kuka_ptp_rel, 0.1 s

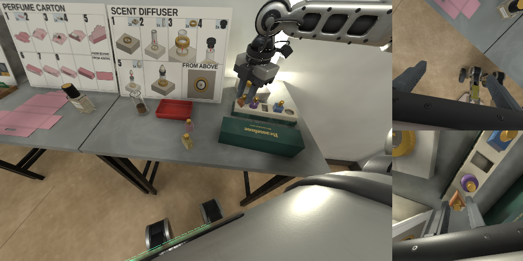R joints 116 67 -112 112 -80 88 -58, 399 -304 70, 0 0 -100, -98 -19 0, 30. L joints -26 132 37 82 126 -98 17, 432 367 254, 0 0 -100, 0 -100 0, 110. Torso joints 240. Base. Head -20 52. Camera 111 -26 346, 58 -21 -78, -34 -94 0

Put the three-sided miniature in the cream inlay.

R: PTP_REL {A1 0.85, A2 -0.35, A3 0.94, A4 -0.03, A5 1.07, A6 1.36, A7 0.45}
